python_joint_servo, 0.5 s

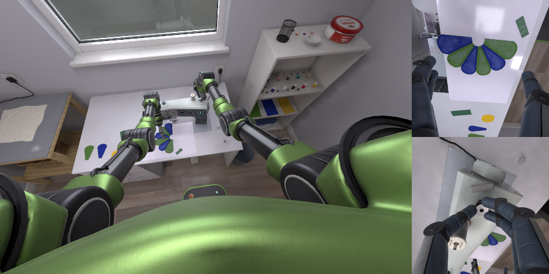R joints -11 44 41 14 -47 158, 761 -69 1021, 0 0 -100, -89 -45 0, 8, tips 0 -14 145, 12 11 146, -12 12 145. L joints 0 39 37 0 -116 0, 600 221 944, 0 0 -100, -100 0 0, 126, tips 0 75 145, 12 -74 147, -12 -74 147. Torso joints 816. Camera 96 -8 1799, 41 -6 -91, -15 -99 0
right.servo_j([-0.192, 0.769, 0.712, 0.243, -0.816, 2.759])
right.gripper.move(0.008)
right.move_thumb(0.000, -0.014, 0.145)
right.move_index(0.012, 0.011, 0.146)
right.move_middle(-0.012, 0.012, 0.145)
left.servo_j([0.000, 0.679, 0.644, 0.000, -2.020, 0.000])
left.gripper.move(0.126)
left.move_thumb(0.000, 0.075, 0.145)
left.move_index(0.012, -0.074, 0.147)
left.move_middle(-0.012, -0.074, 0.147)
torso.move(0.816)

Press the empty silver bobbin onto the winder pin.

right.servo_j([-0.192, 0.770, 0.704, 0.244, -0.808, 2.758])
right.gripper.move(0.000)
right.move_thumb(0.000, 0.000, 0.139)
right.move_index(0.012, 0.000, 0.141)
right.move_middle(-0.012, 0.000, 0.141)
